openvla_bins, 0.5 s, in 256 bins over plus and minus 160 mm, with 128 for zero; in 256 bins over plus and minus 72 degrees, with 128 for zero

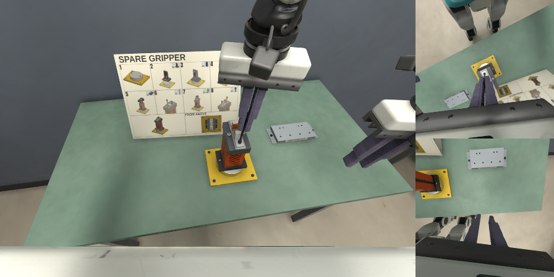R 349 52 401, 0 58 82, 100 5 -4, 24. L 83 -32 389, -1 58 81, -99 -13 9, 4. Base. Head 0 54. Camera 1360, 0 -58 -81

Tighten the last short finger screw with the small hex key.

128 128 128 128 128 128 49 130 129 128 128 184 207 0 128 128 128 128 128
